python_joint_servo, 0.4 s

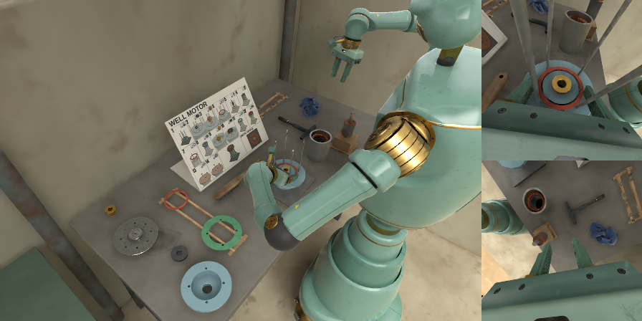R joints 91 72 -84 123 -117 102 -52, 386 -293 302, 6 16 -98, 95 -32 0, 40. L joints 36 45 -65 95 122 -52 115, 379 89 82, -3 -84 -54, -100 3 0, 90. Torso joints 409. Base. Camera 2 835 952, 44 -56 -70, -79 -61 -1
right.servo_j([1.595, 1.261, -1.458, 2.142, -2.038, 1.774, -0.916])
right.gripper.move(0.040)
left.servo_j([0.628, 0.790, -1.141, 1.653, 2.133, -0.902, 2.001])
left.gripper.move(0.090)
torso.move(0.409)
base.move(0.000, 0.000, 0.000)

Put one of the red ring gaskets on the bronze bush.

left.servo_j([0.622, 0.777, -1.140, 1.632, 2.135, -0.903, 1.986])
left.gripper.move(0.087)
